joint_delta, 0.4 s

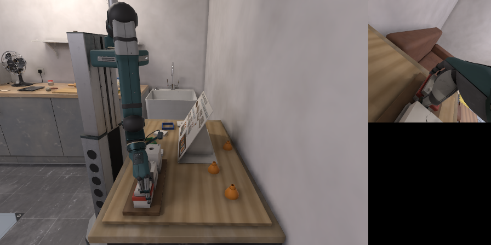R joints 56 84 85 -28 17, 395 -460 75, 18 6 -98, 34 -94 1, 52, tips 15 1 124, 15 92 125, 6 44 73. Torso joints 985. Base. Camera 626 -952 528, -21 91 -36, 97 24 2

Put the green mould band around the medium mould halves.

R500495505500500499t500500500i500500500m500500500 B500500500
